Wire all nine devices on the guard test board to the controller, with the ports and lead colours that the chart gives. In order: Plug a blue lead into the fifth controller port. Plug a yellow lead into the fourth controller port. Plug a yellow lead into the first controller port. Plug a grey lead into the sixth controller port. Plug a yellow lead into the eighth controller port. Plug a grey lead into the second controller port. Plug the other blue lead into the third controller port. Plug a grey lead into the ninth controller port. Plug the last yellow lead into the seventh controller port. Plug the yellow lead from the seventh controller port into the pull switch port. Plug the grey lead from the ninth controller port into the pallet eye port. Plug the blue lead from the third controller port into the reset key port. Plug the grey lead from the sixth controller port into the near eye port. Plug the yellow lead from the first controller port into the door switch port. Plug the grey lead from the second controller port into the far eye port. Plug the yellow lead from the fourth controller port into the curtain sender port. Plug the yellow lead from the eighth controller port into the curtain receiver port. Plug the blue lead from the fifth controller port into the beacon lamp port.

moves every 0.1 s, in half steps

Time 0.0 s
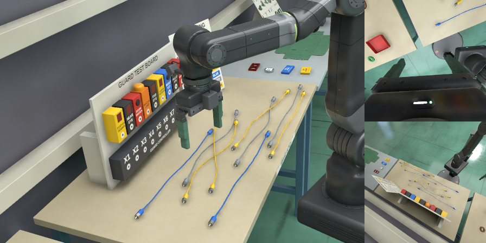C528 R499636478500600500568500573110e587562504

R502498502
B501498505
B504493519
B508486536
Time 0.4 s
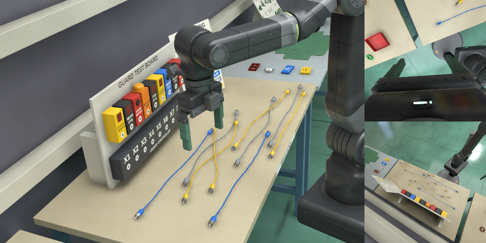C528 R500636476500600500565500576110e587562505

B511480551
B513477560
B514476563
B513478559
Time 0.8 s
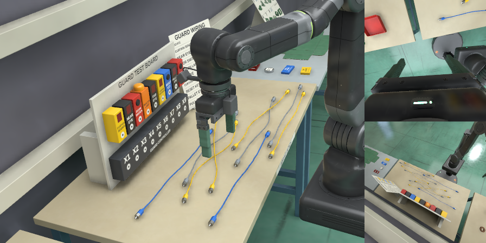C528 R510636467500600500551500586110e589562510

B511481551
B508486537
B504492520
hold
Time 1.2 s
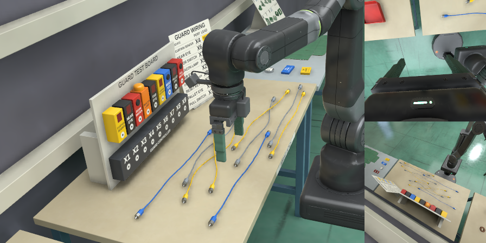C528 R515636463500600500542500591110e590562514

hold
hold
R502500502
hold
hold
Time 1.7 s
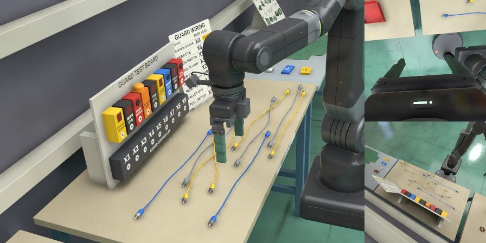C528 R515636463500600500543500591110e590562514

hold
R502504502
R502514502e500516500
R502528502e500534500
R502542502e500542500
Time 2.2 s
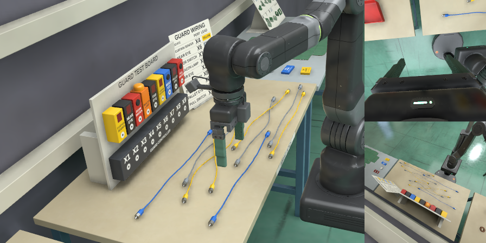C528 R515638463500600500543500591110e590566514

R502550502e498542500
R502550502e498542500
R502542502e500542500
R502540502e500542500
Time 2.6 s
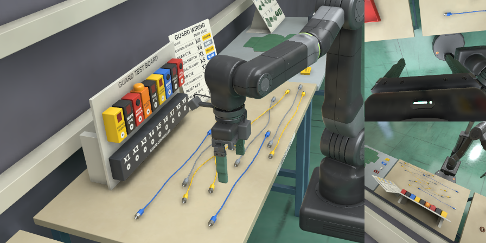C528 R515649463500600500543500591110e590575514

R502540502e500542500
R500540502e500542500
R500538502e500542500
R502538502e500542500
